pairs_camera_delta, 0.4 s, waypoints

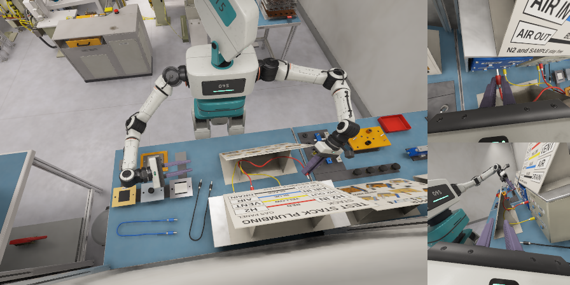R -115 106 887, 93 -16 33, 16 99 5, 28. L 439 137 913, -37 74 56, -89 -10 -44, 14. Base. Camera 1060, -1 -46 -89

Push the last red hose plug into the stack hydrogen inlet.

R: position x=+0 y=+0 z=+0 | L: position x=+5 y=+22 z=+37 rotation rx=+3.6 ry=-2.8 rz=+1.5 grip=-14 | base forward=+0 left=+0 turn_left=+0.0
